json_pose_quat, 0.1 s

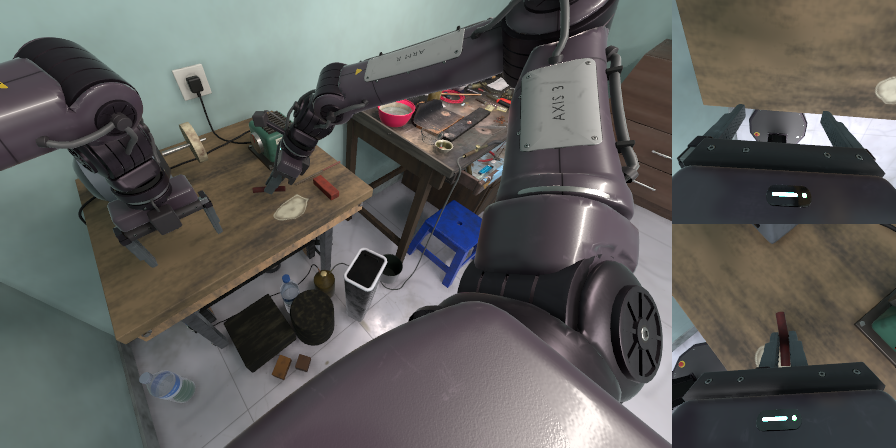R 589 -226 62, 33 46 -82, 81 -59 0, 13. L 512 -10 98, 0 0 -100, 0 -100 0, 110. Camera 116 -50 497, 50 -40 -77, -62 -78 0
{"right": {"position": [0.589, -0.226, 0.062], "rotation": [0.135, -0.851, -0.433, -0.263], "gripper": 0.013}, "left": {"position": [0.512, -0.010, 0.098], "rotation": [0.001, -1.000, 0.000, 0.001], "gripper": 0.110}}

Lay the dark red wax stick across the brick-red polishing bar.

{"right": {"position": [0.572, -0.277, 0.062], "rotation": [0.129, -0.860, -0.419, -0.262], "gripper": 0.009}, "left": {"rotation": [0.000, -1.000, 0.000, 0.000]}}
